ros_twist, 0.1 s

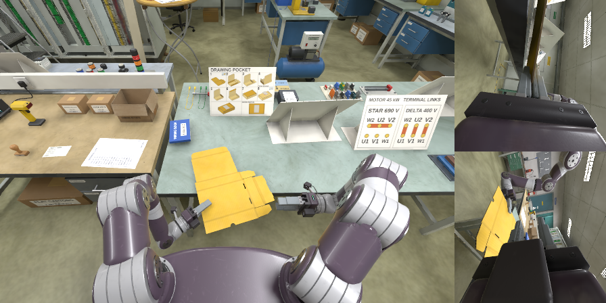R 323 -199 158, 0 100 0, 0 0 100, 32. L 388 85 19, 66 -75 -1, 1 -1 100, 7. Base. Head 0 50. Camera 20 -1 829, 64 0 -77, 0 -100 0

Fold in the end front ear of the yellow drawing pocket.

right_twist: {linear: {x: 0.000, y: 0.000, z: 0.000}, angular: {x: 0.00, y: 0.00, z: 0.00}}
right_gripper: {position: 0.032}
left_twist: {linear: {x: 0.031, y: 0.026, z: 0.135}, angular: {x: 0.02, y: -0.06, z: -0.25}}
left_gripper: {position: 0.000}
cmd_vel: {linear: {x: 0.000, y: 0.000}, angular: {z: 0.00}}
head: {pan: 0.00, tilt: 0.00}
